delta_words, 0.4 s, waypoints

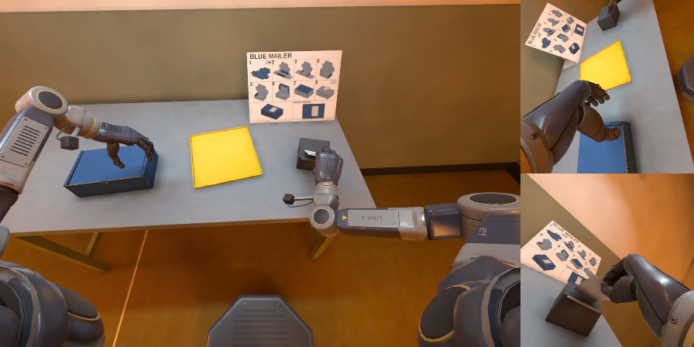R 195 511 456, 14 53 83, 9 -85 52, 0, tips 15 43 123, 20 54 125, 4 53 125, -12 48 121, -28 50 109. L -393 490 423, -8 99 -7, -85 -11 -51, 63, tips 15 -8 125, 21 -86 125, 4 -86 125, -13 -87 121, -27 -89 109. Base. Head 0 53. Camera 657, 0 80 60, 100 0 0

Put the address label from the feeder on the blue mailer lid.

R left 37 up 56 near 8 ccw 1t502518492i500487495m500494497r500499500l500500500 L down 1 away 1 close 1t500500500i500500500m500500500r500500500l500500500 B500500500
